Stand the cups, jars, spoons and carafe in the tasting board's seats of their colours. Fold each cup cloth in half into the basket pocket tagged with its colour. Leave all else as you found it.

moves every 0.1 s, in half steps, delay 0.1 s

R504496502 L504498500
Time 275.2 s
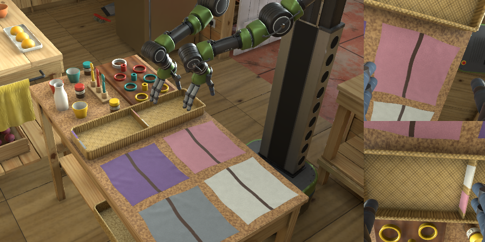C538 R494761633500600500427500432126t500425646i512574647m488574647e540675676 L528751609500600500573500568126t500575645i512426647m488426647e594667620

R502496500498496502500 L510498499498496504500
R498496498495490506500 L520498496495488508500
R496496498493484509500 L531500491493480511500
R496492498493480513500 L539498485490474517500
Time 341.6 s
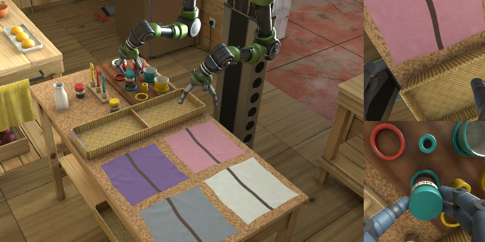C538 R449772688499600500600501500037t500473645i512527647m488527646e517739754 L528766625495600498400495492126t500575645i512426647m488426647e605732689

hold
hold
R500504504
R500510504
R499514506
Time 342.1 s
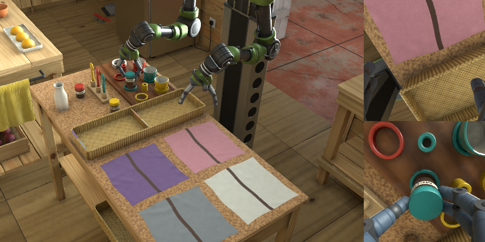C538 R449773688499600500600501500037t500473645i512527647m488527646e517739754 L528766625495600498400495492126t500575645i512426647m488426647e605732689

R500516504
R500516504
R500516502
R502514502
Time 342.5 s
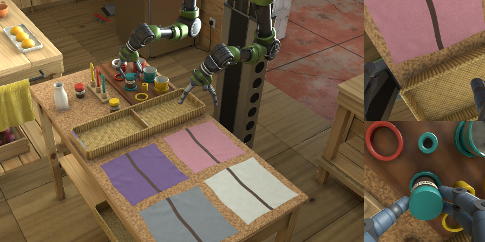C538 R448776688499600500600501500037t500473645i512527647m488527646e518739754 L528766625495600498400495492126t500575645i512426647m488426647e605732689

R502512502
hold
hold
hold
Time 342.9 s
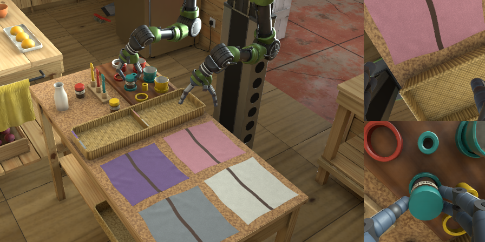C538 R448778688499600500600501500037t500473645i512527647m488527646e518739755 L528766625495600498400495492126t500575645i512426647m488426647e605732689

R502500500t500508499i500492498m500493499
Rt500503500i500497500m500498500
Rt500499500i500501500m500501500
Rt500498500i500503500m500502500
Rt500497500i500504500m500504500
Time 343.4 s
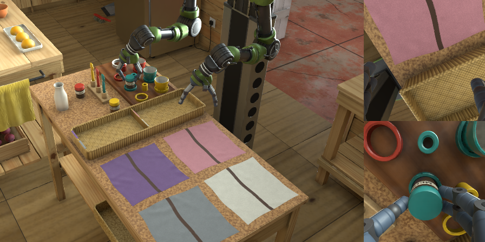C538 R448778688499600500600501500039t500471646i512528647m488528647e518739755 L528766625495600498400495492126t500575645i512426647m488426647e605732689

Rt500496500i500505500m500505500
Rt500488500i500512500m500512500
hold
hold
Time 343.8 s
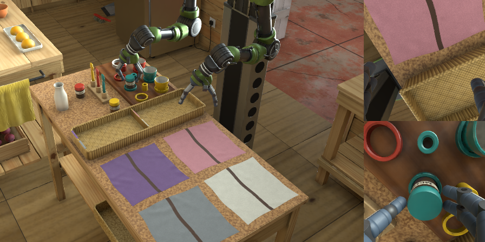C538 R449778688499600500600501500055t500464646i512536647m488536647e518739755 L528766625495600498400495492126t500575645i512426647m488426647e605732689

hold
hold
hold
R500480502
R500462502
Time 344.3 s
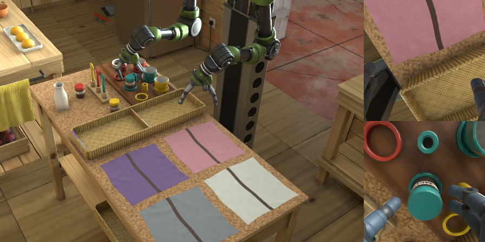C538 R449778688499600500600501500065t500458646i512541647m488541647e518739755 L528766625495600498400495492126t500575645i512426647m488426647e605732689

R500446500
R502442498t500499500m500501500
R503448488500496498500
R506460474500492498500t500498500i500502500m500502500
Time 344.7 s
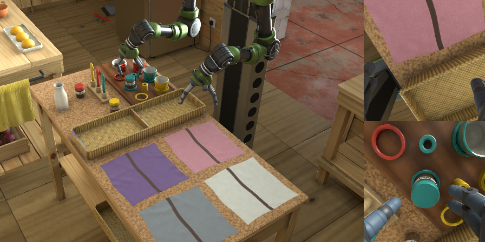C538 R448770688499600500600501500066t500458646i512541647m488541647e517739754 L528766625495600498400495492126t500575645i512426647m488426647e605732689

R510468453500484500500
R512474433502478500500t500498500i500502500m500502500
R514478415500474500500
R512484407500472500500t500498500i500502500m500502500
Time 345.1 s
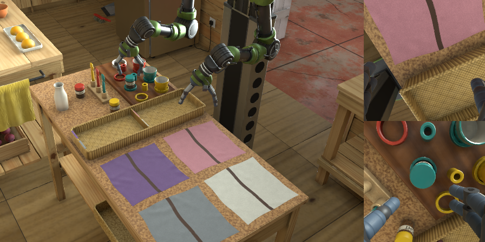C538 R450765680499600500600501509069t500456646i512542647m488543647e514739749 L528766625495600498400495492126t500575645i512426647m488426647e605732689

R506488408500472500500
R500490414500474500500t500499500m500501500
R489496421500480500500
R478502428498484500500
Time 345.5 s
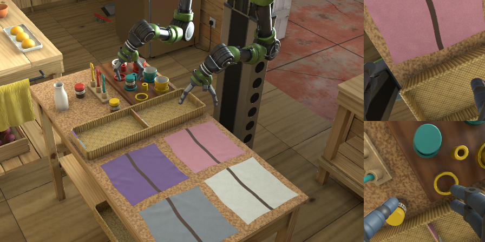C538 R450763665499600501597500523072t500455646i512544647m488544647e509738740 L528766625495600498400495492126t500575645i512426647m488426647e605732689

R464510431498488500500
R456516430498490500500
R450520431498490500500
R452524435
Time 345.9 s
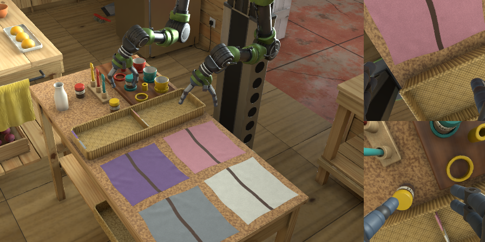C538 R444765654500600501595500530072t500455646i512544647m488544647e504736731 L528766625495600498400495492126t500575645i512426647m488426647e605732689

R459526446498494502500
R468528459
R478534476500496502500
R487538487
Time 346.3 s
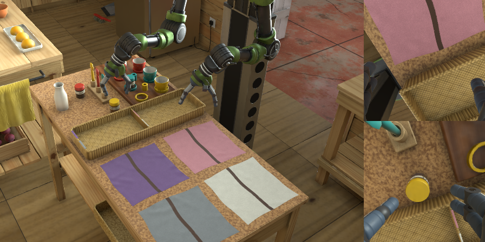C538 R437770645500600500594500533072t500455646i512544647m488544647e499733723 L528766625495600498400495492126t500575645i512426647m488426647e605732689

R492548495
R494550497498500500500
R494550499
R496544502
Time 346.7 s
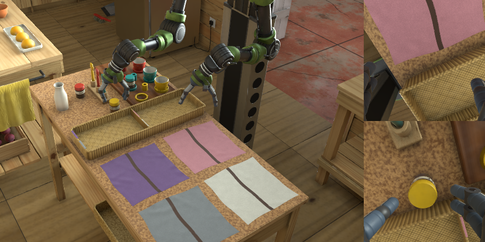C538 R436777644500600500594500534072t500455646i512544647m488544647e498732722 L528766625495600498400495492126t500575645i512426647m488426647e605732689

R498530504
hold
hold
hold
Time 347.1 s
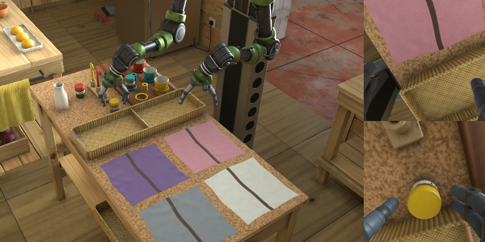C538 R435782644500600500594500534072t500455646i512544647m488544647e498732723 L528766625495600498400495492126t500575645i512426647m488426647e605732689

hold
R500498502t500504500i500496500m500496500
Rt500505500i500495500m500495500
R498498502t500505500m500495500
Rt500505500i500495500m500495500
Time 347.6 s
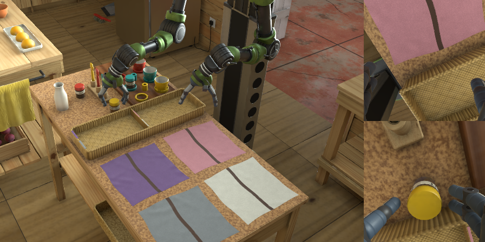C538 R435782644500600500594500534065t500459646i512541647m488540647e498732723 L528766625495600498400495492126t500575645i512426647m488426647e605732689

Rt500505500i500495500m500495500
Rt500505500i500495500m500495500
Rt500505500i500495500m500495500
Rt500505500i500495500m500495500
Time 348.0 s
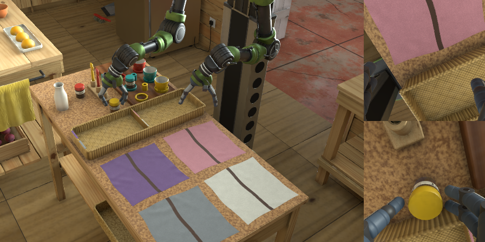C538 R435782644500600500594500534054t500464646i512535647m488535647e498732723 L528766625495600498400495492126t500575645i512426647m488426647e605732689

Rt500505500i500495500m500495500
Rt500505500i500495500m500495500
Rt500505500i500494500m500495500
Rt500505500i500494500m500495500
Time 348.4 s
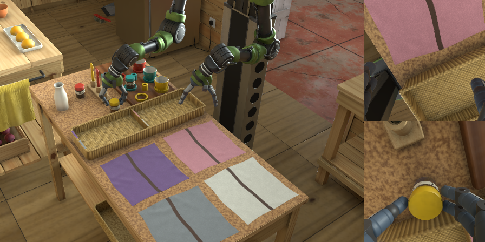C538 R435782644500600500594500534043t500470646i512530647m488530647e498732723 L528766625495600498400495492126t500575645i512426647m488426647e605732689

Rt500505500i500494500m500495500
R502496502t500502499i500498499m500498499
R502486502t500506498i500496498m500496498
R504474502t500510497i500493498m500493498
R504460502t500512497i500491498m500492498
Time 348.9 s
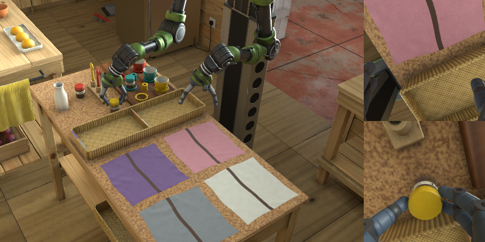C538 R435782644500600500594500534038t500472645i512527647m488528646e498732723 L528766625495600498400495492126t500575645i512426647m488426647e605732689

R506452503t500511497
R506452503m500491498
R508454505
R515460511
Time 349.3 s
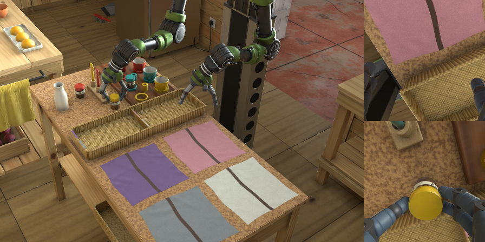C538 R435775644500600500594501534037t500473645i512527647m488528646e498732723 L528766625495600498400495492126t500575645i512426647m488426647e605732689

R528468521
R543472534
R556476543
R564480550
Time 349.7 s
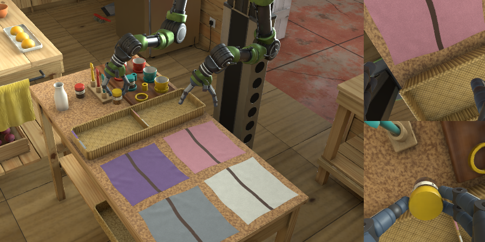C538 R439770647499600500594501534037t500473645i512527647m488527646e500733725 L528766625495600498400495492126t500575645i512426647m488426647e605732689

R566486552
R566492552
R563500554
R563506554
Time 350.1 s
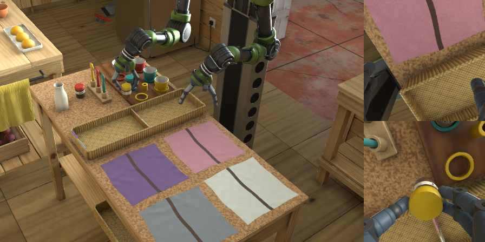C538 R449767654499600499594501534037t500473645i512527647m488527646e506736733 L528766625495600498400495492126t500575645i512426647m488426647e605732689

R561510554
R554510547
R545512540
R532514529
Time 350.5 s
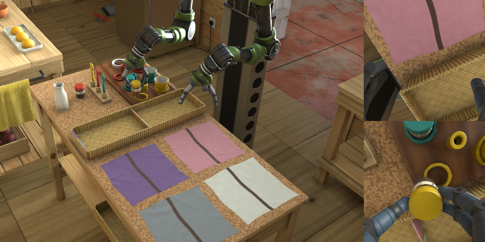C538 R459769662499600500594501534037t500473645i512527647m488528646e512739743 L528766625495600498400495492126t500575645i512426647m488426647e605732689

R520516520
R513516511
R509516507
R508512505
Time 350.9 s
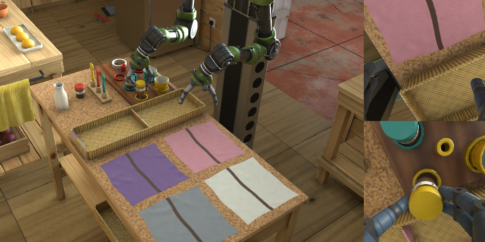C538 R463771666499600500594501534037t500473645i512527647m488528646e514739747 L528766625495600498400495492126t500575645i512426647m488426647e605732689

hold
hold
hold
R502504502
R502510502
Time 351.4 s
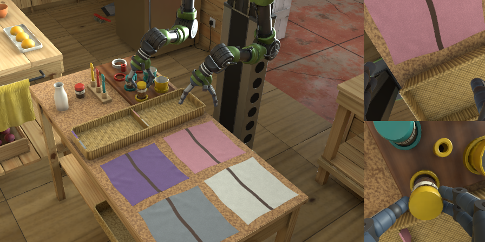C538 R464773666500600500594500534037t500473645i512527647m488528646e515739748 L528766625495600498400495492126t500575645i512426647m488426647e605732689

R502514502
R502514502
R502514502
R502516504
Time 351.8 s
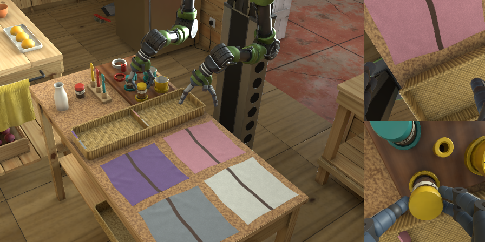C538 R464775666500600500594500534037t500473645i512527647m488528646e515739749 L528766625495600498400495492126t500575645i512426647m488426647e605732689

R502514504
R500510502
R500506502
hold
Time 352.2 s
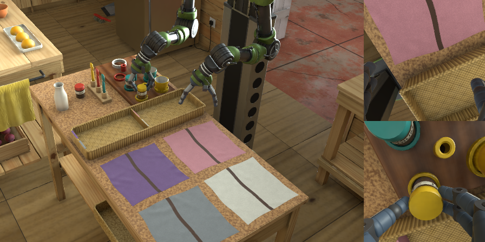C538 R464777667500600500594500534037t500473645i512527647m488527646e515739750 L528766625495600498400495492126t500575645i512426647m488426647e605732689

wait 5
R502498502
hold
hold
R502500502t500505499i500495499m500496499
Rt500501500i500499500m500499500
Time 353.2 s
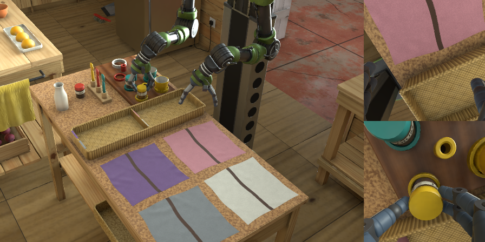C538 R464778667500600500594500534037t500473645i512527647m488527646e515739750 L528766625495600498400495492126t500575645i512426647m488426647e605732689

Rt500498500i500502500m500502500
Rt500498500i500503500m500503500
Rt500497500i500504500m500504500
Rt500492500i500508500m500508500
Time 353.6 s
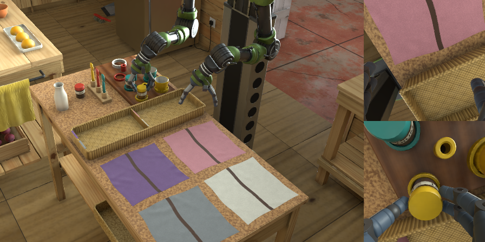C538 R464778667500600500594501534041t500471645i512528647m488529646e515739750 L528766625495600498400495492126t500575645i512426647m488426647e605732689

Rt500487500i500511500m500510500
Rt500489500m500509500
Rt500494500i500506500
hold
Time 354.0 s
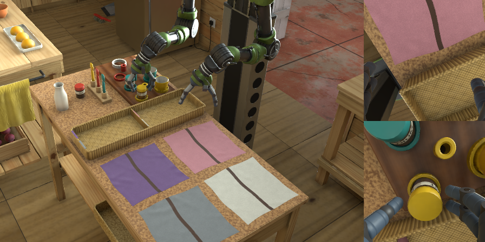C538 R464778667500600500594500534061t500460645i512538647m488538646e515739750 L528766625495600498400495492126t500575645i512426647m488426647e605732689

hold
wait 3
R502478500
R502456498
R500436498
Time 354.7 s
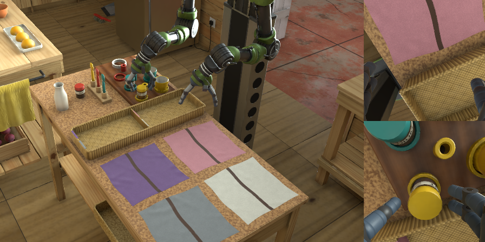C538 R464776667500600500594500534065t500458645i512540647m488541646e515739750 L528766625495600498400495492126t500575645i512426647m488426647e605732689

R498430500
R490430499500502500500
R482434500500506500500t500499500i500501500
R470440501500512500500
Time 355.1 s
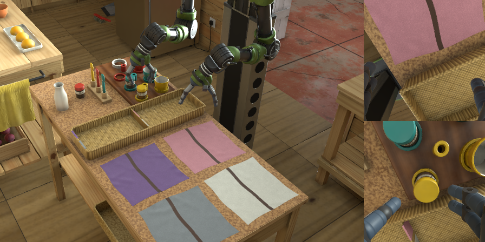C538 R463766666499600500594501533065t500458645i512541647m488541646e514739747 L528766625495600498400495492126t500575645i512426647m488426647e605732689

R457442504500518500500m500501500
R441444507502524500500
R431446510502528500500
R421450511500530500500
